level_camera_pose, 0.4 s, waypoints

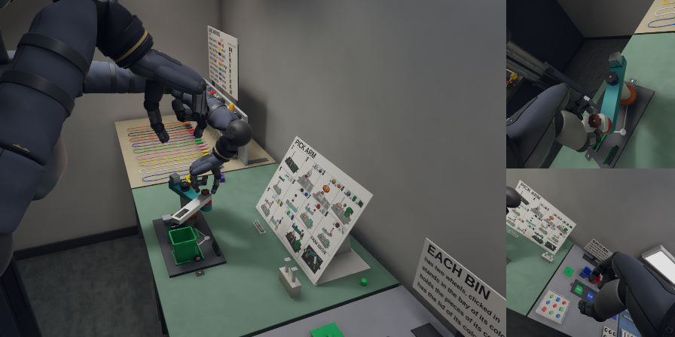R -110 232 560, 0 100 0, 93 0 37, 23, tips 14 21 124, 15 74 125, 6 43 74, -10 40 66, -21 39 59. L -137 597 995, 0 100 0, 99 0 -11, 19, tips 15 -23 124, 15 -71 125, 6 -44 72, -9 -39 63, -21 -39 58. Base. Camera 788, 1 47 88, 100 -1 0
R472558390500600500593500537023t500500500i500500500m500500500r500500500l500500500 L466649499500600500599500489019t500500500i500500500m500500500r500500500l500500500 B500500500

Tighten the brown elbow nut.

Rm500500499 L466649499500600500582500558018i500501500m500500501r500500503l500500502
